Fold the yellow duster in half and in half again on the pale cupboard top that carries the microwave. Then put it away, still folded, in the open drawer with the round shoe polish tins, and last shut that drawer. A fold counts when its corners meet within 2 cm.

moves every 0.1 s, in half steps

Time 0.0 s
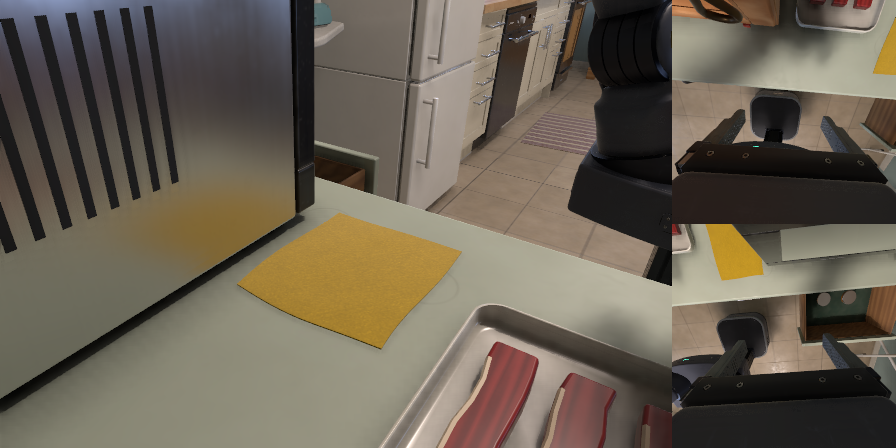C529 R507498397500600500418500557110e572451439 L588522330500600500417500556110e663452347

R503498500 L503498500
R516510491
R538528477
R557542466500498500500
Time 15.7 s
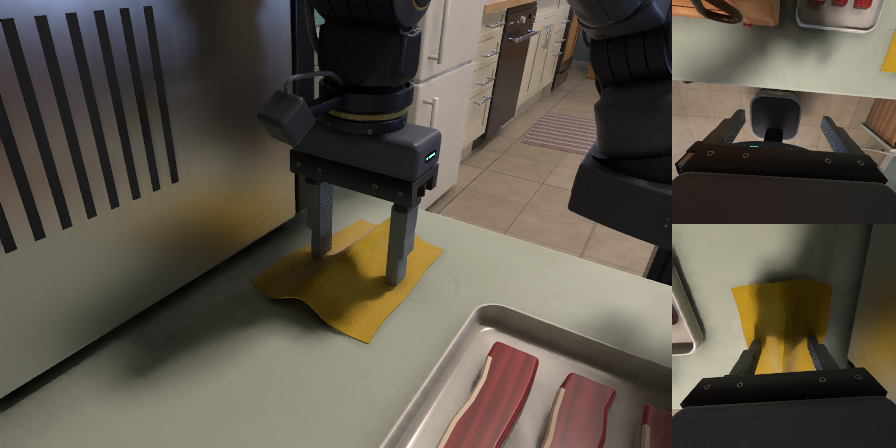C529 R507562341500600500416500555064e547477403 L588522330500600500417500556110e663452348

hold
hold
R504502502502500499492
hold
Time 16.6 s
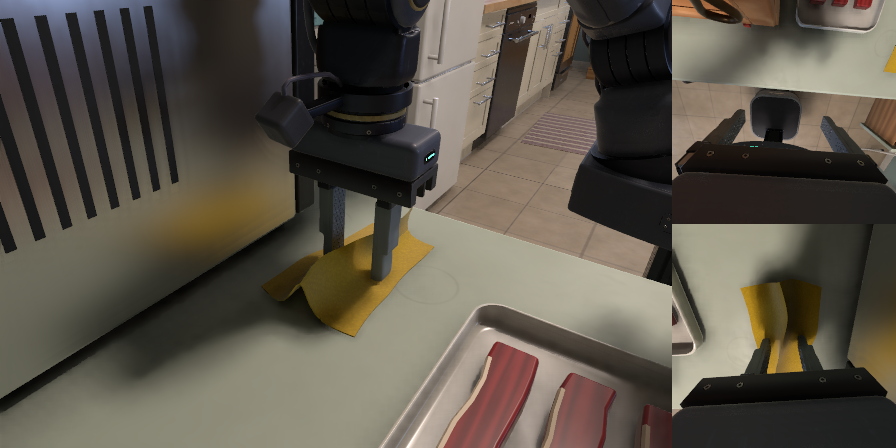C529 R507562341500600500416500555038e547477403 L588522330500600500417500556110e663452348

hold
hold
R504502502500500500492
hold
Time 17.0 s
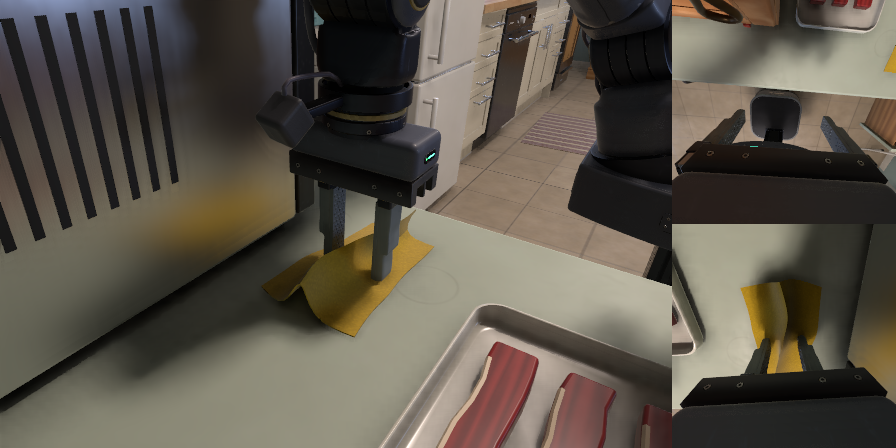C529 R507562341500600500416500555038e547477403 L588522330500600500417500556110e663452348

hold
hold
R503502500500500500490
hold
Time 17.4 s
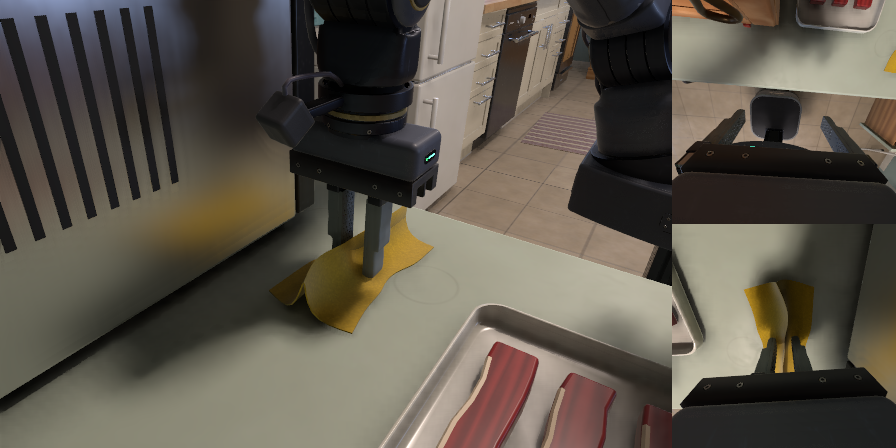C529 R507562341500600500416500555021e547477403 L588522330500600500417500556110e663452348

hold
hold
hold
hold
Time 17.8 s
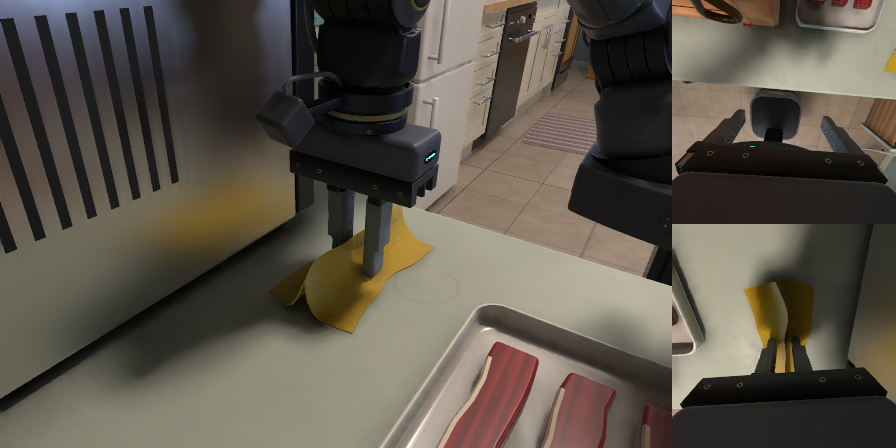C529 R507562341500600500416500555021e547477403 L588522330500600500417500556110e663452348

hold
hold
hold
hold
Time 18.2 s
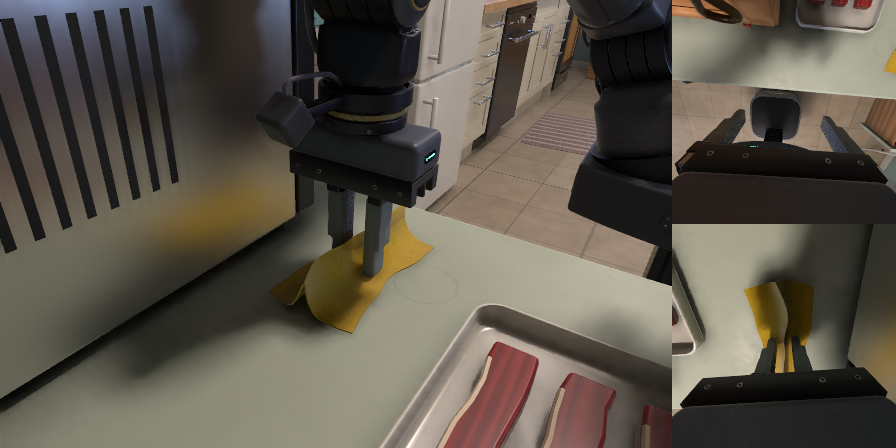C529 R507562341500600500416500555021e547477403 L588522330500600500417500556110e663452348

R503500500500498500490
R503498500500498500490
R503496500500500500490
R504496502500500500494
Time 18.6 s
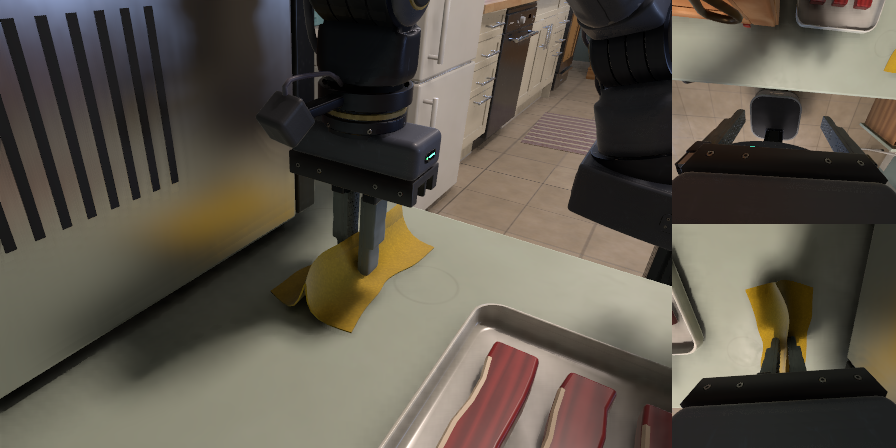C529 R507562341500600500416500554004e547477403 L588522330500600500417500556110e663452348

R501494502500500500495
R501494502
R503494500
R503494500
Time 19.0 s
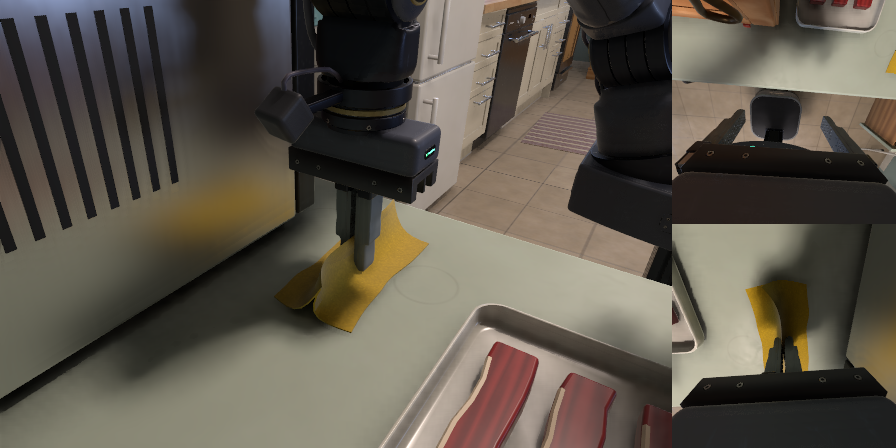C529 R507561341500600500416500554003e547477403 L588522330500600500417500556110e663452348

R503486500
R503478500
R503464500
R503452500
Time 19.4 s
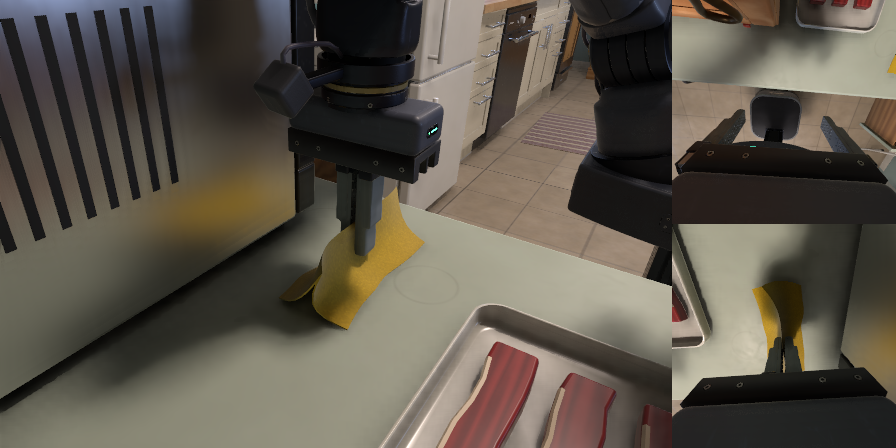C529 R506556341500600500416500554003e548476403 L588522330500600500417500556110e663452348

R503442500
R504446499
R503464500
hold
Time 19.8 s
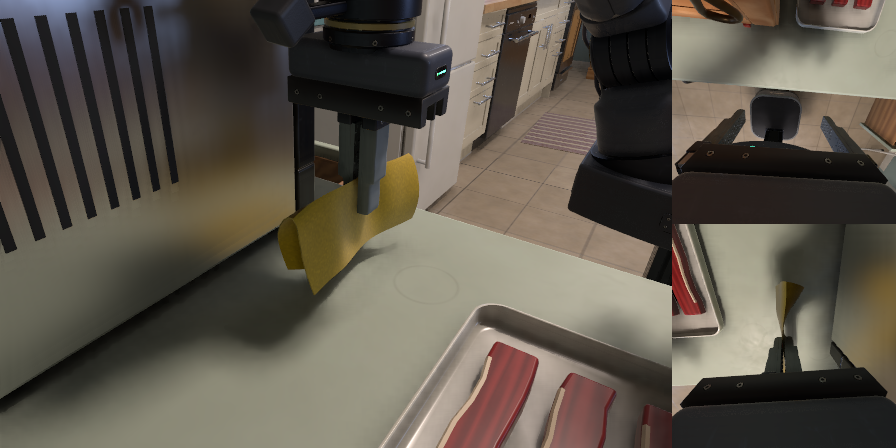C529 R507547341500600500416500554003e550473404 L588522330500600500417500556110e663452348

hold
hold
R503498500
hold
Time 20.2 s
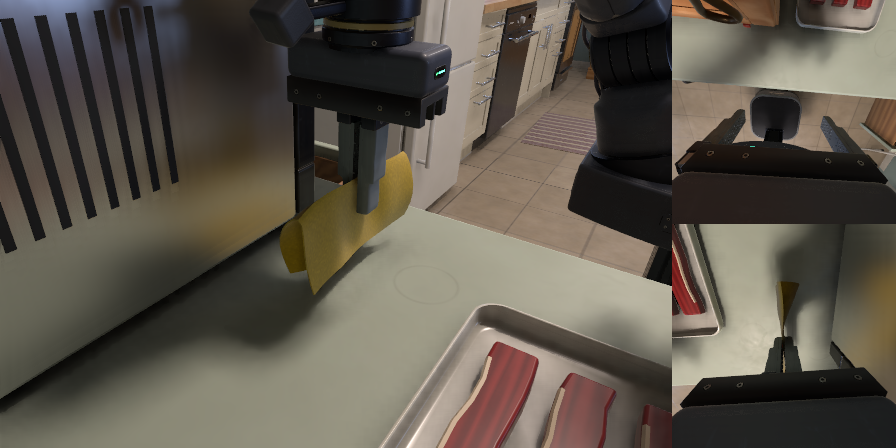C529 R507547341500600500416500554003e550473404 L588522330500600500417500556110e663452348

hold
hold
hold
hold
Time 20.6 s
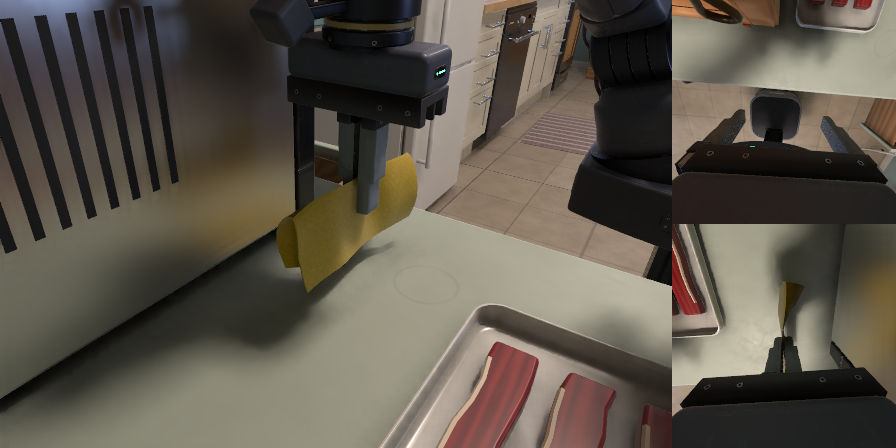C529 R507547341500600500416500554003e550473404 L588522330500600500417500556110e663452348

hold
hold
hold
hold
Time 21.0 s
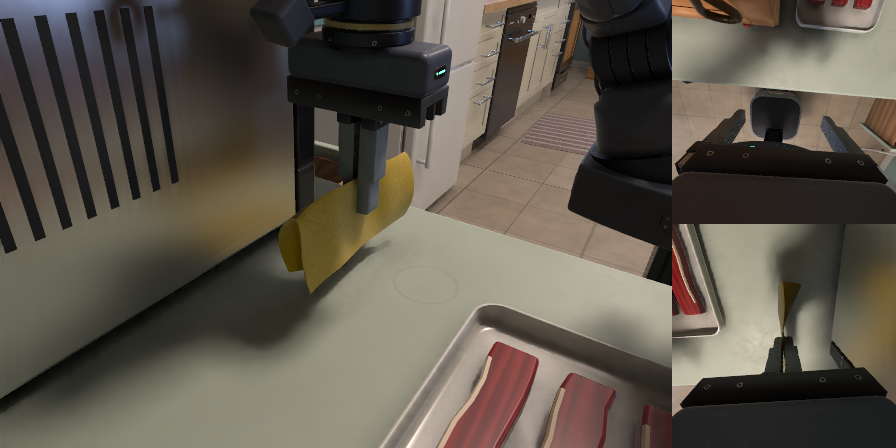C529 R507547341500600500416500554003e550473404 L588522330500600500417500556110e663452348

hold
hold
hold
hold
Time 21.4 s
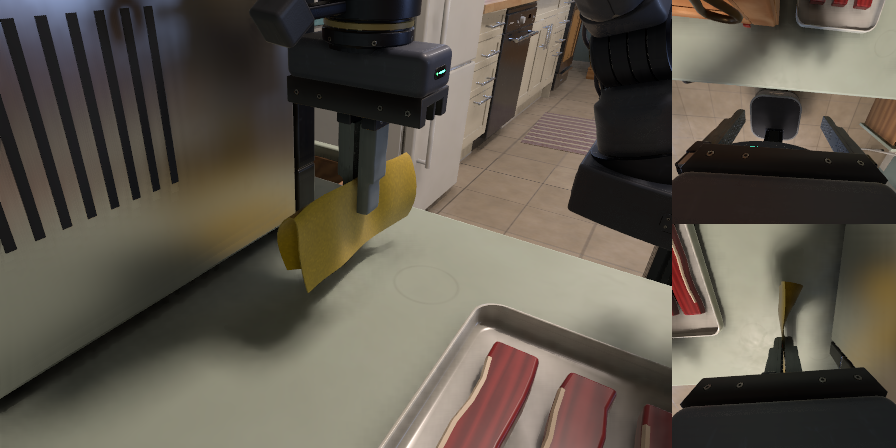C529 R507547341500600500416500554003e550473404 L588522330500600500417500556110e663452348

hold
hold
hold
R513490528505502511500e513478521
R526484553513504521500
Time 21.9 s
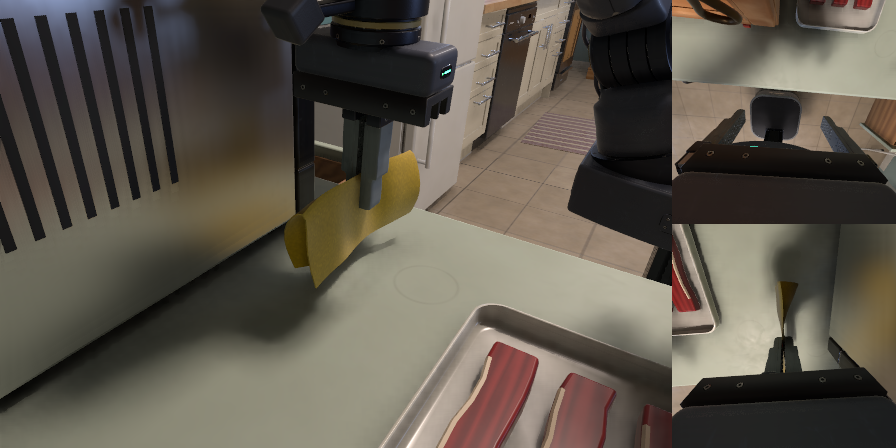C529 R508546344496600503417495555003e551471406 L587522330500600500417500556110e663452348

R531484556517504527500
R528498542518502529500
R524516519522502531500
R523528498522502531500
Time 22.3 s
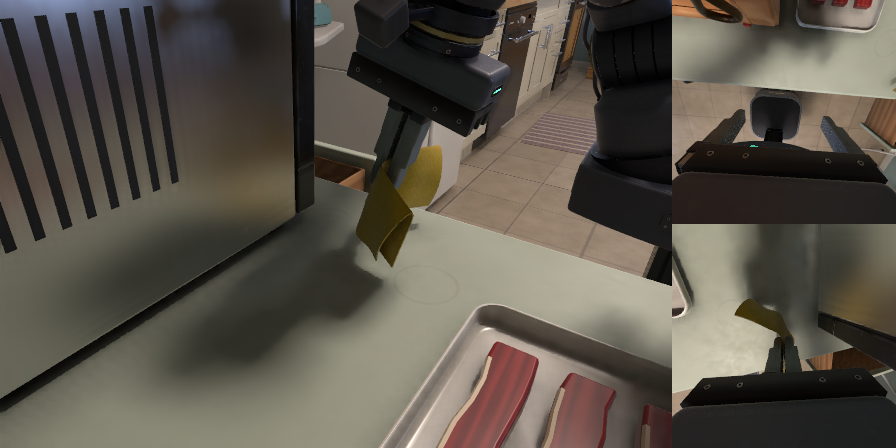C529 R513547351475595517421470554003e559463409 L588522330500600500417500556110e663452348

R525532484520500527500
R529530482516498525500
R531526482515500524500
R530524483514500519500
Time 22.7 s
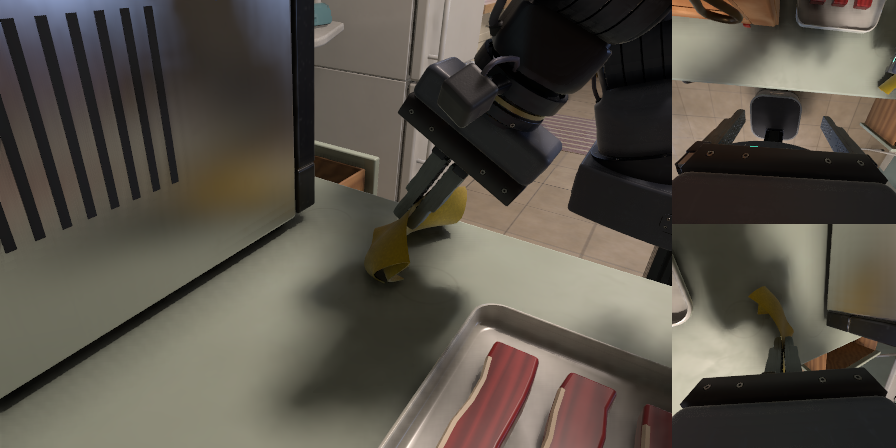C529 R519554347459587528429450549003e563465398 L588522330500600500417500556110e663452348

R527522483513500518500
R527520486512500516500
R527516486512500516500
R522514486511500515508
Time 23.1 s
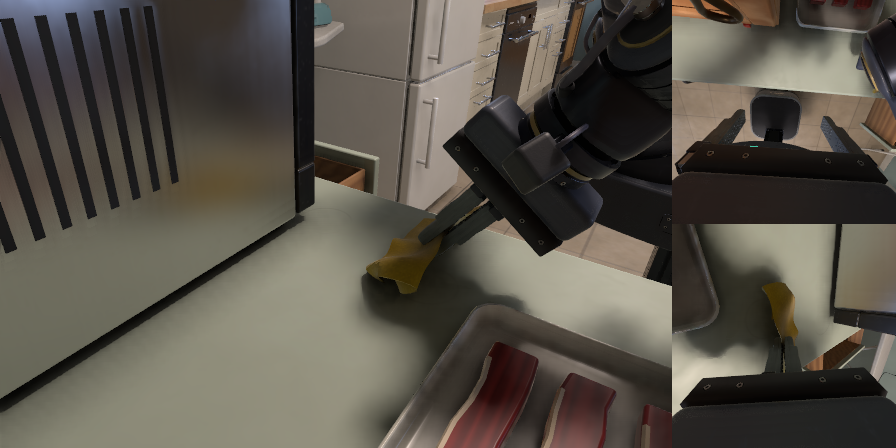C529 R524558344449578535435438544003e567468388 L588522330500600500417500556110e663452348

R516508491
hold
hold
R501498502500500500507
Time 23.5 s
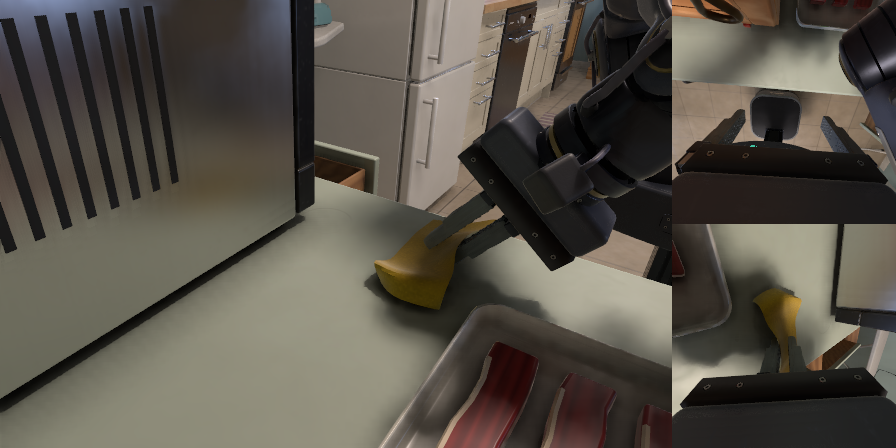C529 R525559343447577536437436543017e568469385 L588522330500600500417500556110e663452348

R504492499
R509484496
R514474492e502496503
R517468490499502498511e496498508
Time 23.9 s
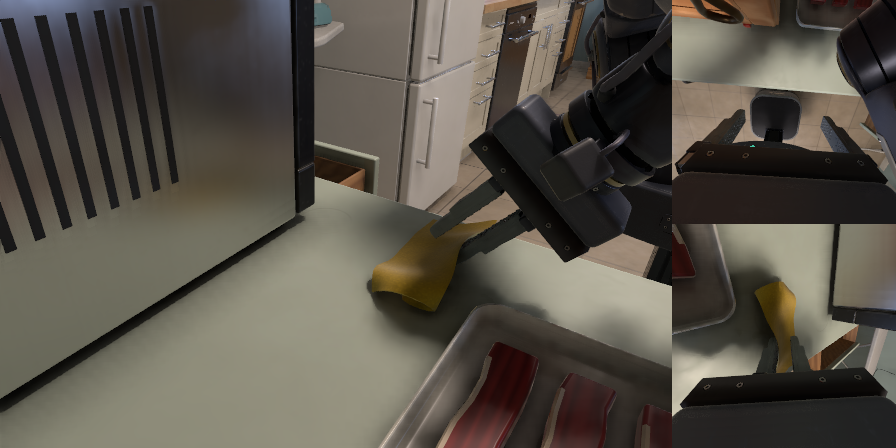C529 R527555342447577536437436543025e569468386 L588522330500600500417500556110e663452348

R517464490492512493500e490498510
R516462491488524487507
R512464493485530483500
R512468493484532482507
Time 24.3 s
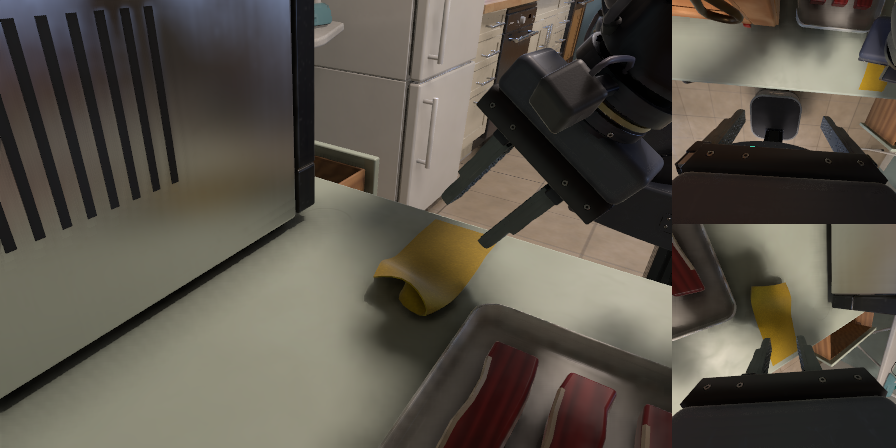C529 R530548340461584537439446559042e567467388 L588522330500600500417500556110e663452348

R508472497485534486500
R506476498486536488505
R504484499486534491500
R503488500487536492506
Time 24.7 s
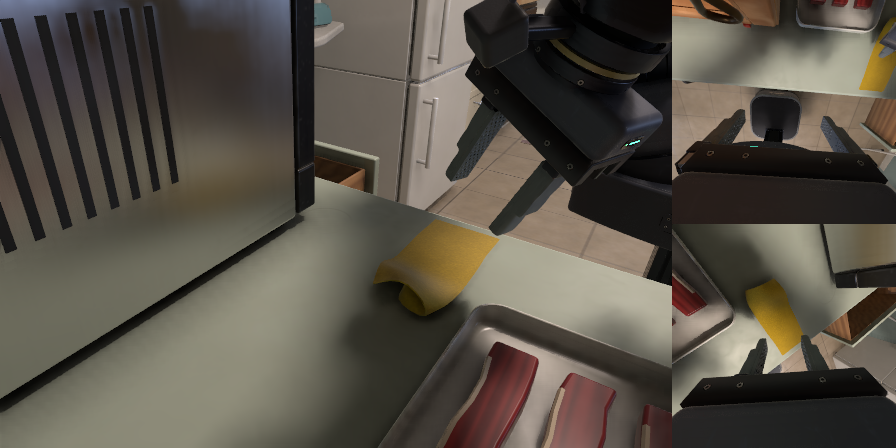C529 R530544339478591535453458578054e565468390 L588522330500600500417500556110e663452348

R502490503488536494500
R503490500488538494505
R501490502486536495500
R501492502486536495505
